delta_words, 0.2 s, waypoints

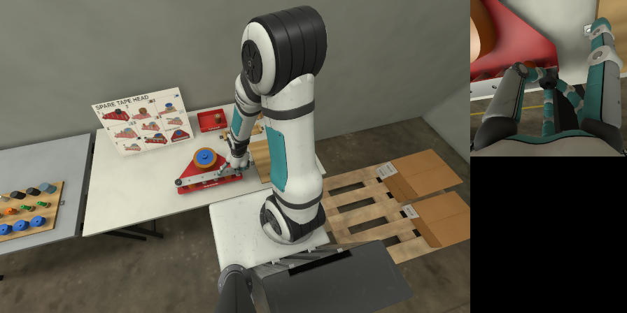R 13 794 378, 0 100 0, 63 0 -78, 24, tips 0 -20 146, 94 -31 144, 11 16 146, -12 17 146, -90 -29 145. Base. Head -15 61. Camera 1776, 0 87 49, 100 0 0

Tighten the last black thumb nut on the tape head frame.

R up 2 near 1 tipaway 0 close 12t500499500i500500500m500501500r500501500l500500500 B500500500
